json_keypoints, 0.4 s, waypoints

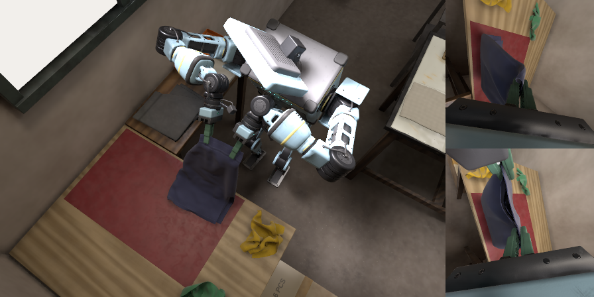R 524 -89 349, 68 31 -66, 69 4 73, 6. L 516 24 349, 73 -3 -68, 68 5 73, 5. Base. Camera 912 272 1364, -35 -26 -90, -60 80 0
{"right": {"points": [441.7, -125.7, 428.9, 514.7, -89.4, 339.8, 532.7, -88.2, 358.9]}, "left": {"points": [428.3, 27.8, 430.8, 524.6, 24.6, 358.2, 507.5, 23.4, 339.9]}, "base": [0.0, 0.0, 0.000]}

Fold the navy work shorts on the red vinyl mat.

{"right": {"points": [408.8, -128.2, 408.5, 475.5, -91.9, 314.6, 495.1, -90.4, 332.9]}, "left": {"points": [394.5, 26.4, 410.4, 484.4, 22.8, 330.4, 469.9, 21.7, 316.7]}, "base": [0.2, 0.2, 0.000]}
